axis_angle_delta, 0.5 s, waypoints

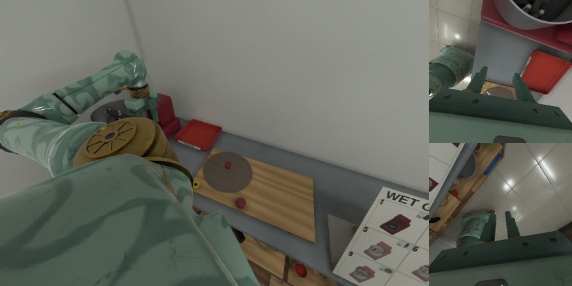R 498 -361 145, 0 0 -100, 10 -100 0, 22. L 93 628 247, -1 1 -100, 74 68 0, 56. Base. Head 64 43. Camera 110 74 598, 32 66 -68, 90 -44 0

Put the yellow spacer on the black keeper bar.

right position: 0.0 0.0 0.0
left position: 9.6 -12.1 -12.8; rotation: -0.18 -0.14 0.97 3.6
